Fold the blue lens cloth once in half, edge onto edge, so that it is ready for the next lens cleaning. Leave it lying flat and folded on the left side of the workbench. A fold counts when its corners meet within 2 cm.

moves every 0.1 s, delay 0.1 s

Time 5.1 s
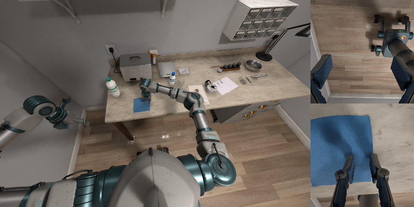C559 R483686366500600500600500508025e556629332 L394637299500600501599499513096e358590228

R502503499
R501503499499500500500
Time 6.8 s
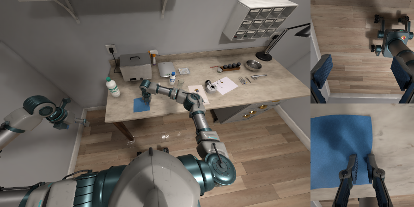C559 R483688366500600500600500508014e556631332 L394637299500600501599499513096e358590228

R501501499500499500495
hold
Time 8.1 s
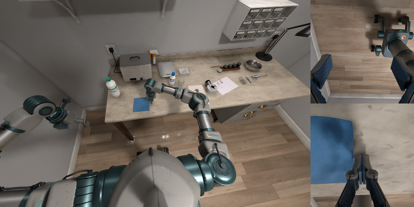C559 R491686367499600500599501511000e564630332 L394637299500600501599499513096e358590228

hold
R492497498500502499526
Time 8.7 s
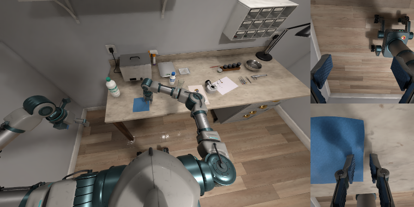C559 R485686366500600500600500508026e557630332 L394637299500600501599499513096e358590228

hold
R502498499
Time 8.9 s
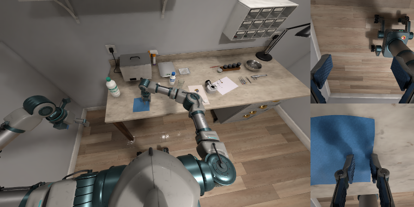C559 R482686365501600500600499508026e555630332 L394637299501600501599499513096e358590228

hold
hold
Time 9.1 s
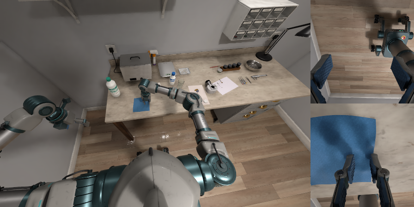C559 R482686366501600500600499508026e555630332 L394637299500600501599499513096e358590228

hold
R501500499
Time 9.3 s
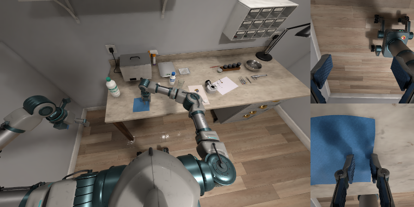C559 R482686366500600500600500508026e555630332 L394637299500600501599499513096e358590228

R501502499
R502503499
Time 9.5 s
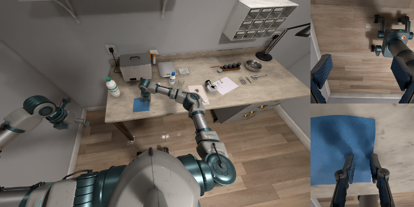C559 R482687366500600500600500508026e555630332 L394637299500600501599499513096e358590228

R502503499
R501503499
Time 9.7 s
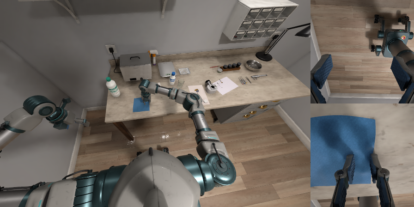C559 R482688366501600500600499508026e555631332 L394637299500600501599499513096e358590228

R501503499
R501498499
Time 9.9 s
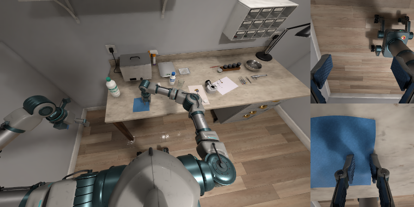C559 R482688366500600500600500508026e555631332 L394637299500600501599499513096e358590228

hold
R501499499
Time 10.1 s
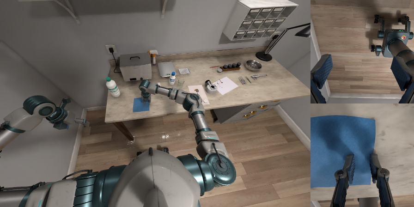C559 R482688366500600500600500508026e555631332 L394637299500600501599499513096e358590228

hold
hold
hold
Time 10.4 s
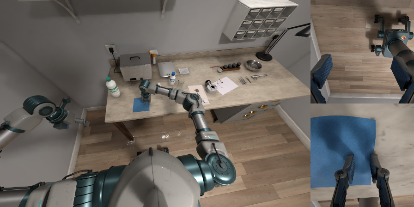C559 R482688365500600500600500508026e555631332 L394637299500600501599499513096e358590228

hold
R501500499
R501502499
hold
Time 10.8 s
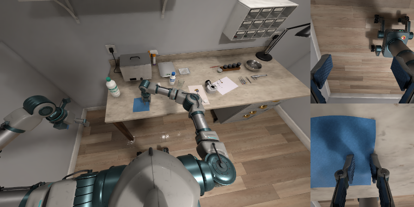C559 R482688366500600500600500508026e555631332 L394637299500600501599499513096e358590228

R501502499500501500500
hold
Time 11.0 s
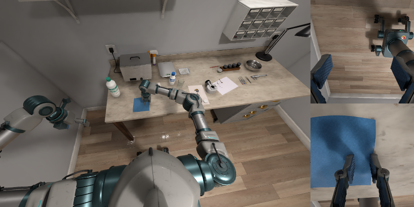C559 R482688366500600500600500508026e555631332 L394637299500600501599499513096e358590228

R501502499500500500500
R501502499500500500493
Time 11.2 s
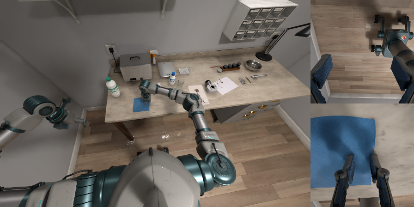C559 R482688366500600500600500507026e555631332 L394637299500600501599499513096e358590228

hold
hold
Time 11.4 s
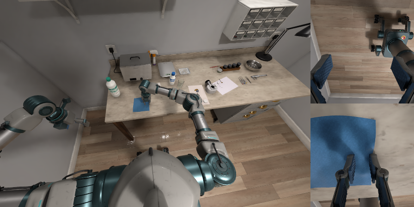C559 R482688366500600500600500507019e555631332 L394637299500600501599499513096e358590228

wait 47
R501502499500500500492
hold
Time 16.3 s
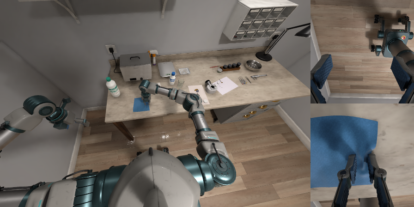C559 R482688366500600500600500507019e555631332 L394637299500600501599499513096e358590228

hold
hold
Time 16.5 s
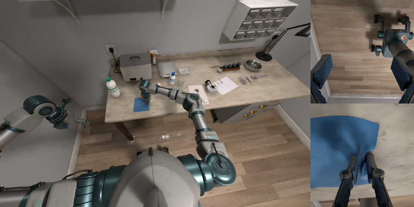C559 R482688366500600500600500507011e555631332 L394637299500600501599499513096e358590228

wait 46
R502502499500500500496
hold
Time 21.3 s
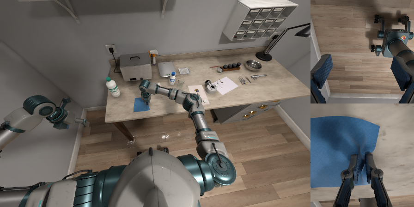C559 R482688366500600500600500507011e555631332 L394637299500600501599499513096e358590228

hold
hold
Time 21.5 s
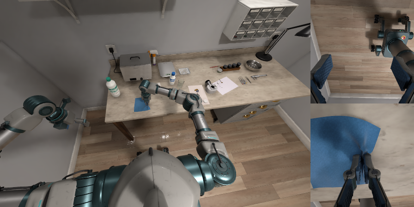C559 R482689366500600500600500507004e555632332 L394637299500600501599499513096e358590228

R501501499500500500495
hold
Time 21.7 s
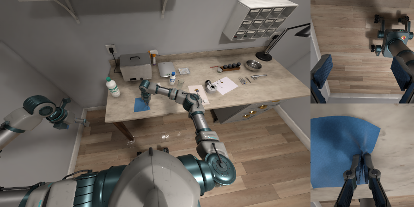C559 R482689366500600500600500507002e555632332 L394637299500600501599499513096e358590228

hold
hold
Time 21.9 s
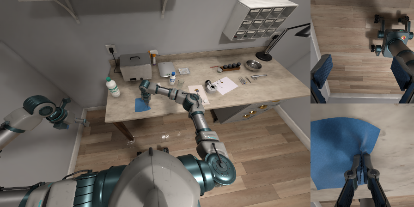C559 R482689366500600500600500507001e555632332 L394637299500600501599499513096e358590228

hold
hold
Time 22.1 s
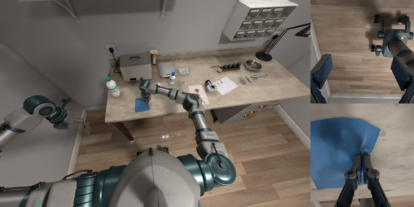C559 R482689366500600500600500507001e555632332 L394637299500600501599499513096e358590228

hold
R510498500500498500500
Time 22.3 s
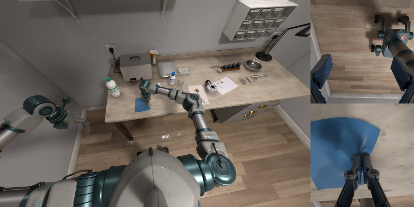C559 R482689366500600500600500507001e555632332 L394637299500600501599499513096e358590228

R521495502500497500500
R530493504500497500500
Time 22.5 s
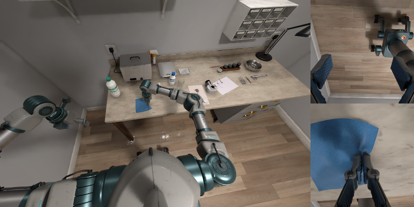C559 R485688366500600500600500509001e557631332 L394637299501600501599499513096e358590228

R537494505500497500500
R543496506500497500500
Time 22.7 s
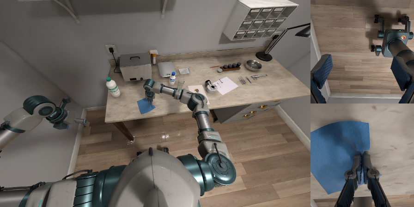C559 R491687367500600501599500511001e562631331 L394637299501600501599499513096e358590228

R546498507499497500500
R547498508499498500500e532496494
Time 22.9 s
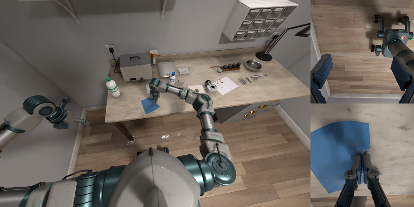C559 R501687369500600501599500514001e570631330 L394637299501600501599499513096e358590228

R545497507e529494494
R536494505500499499500
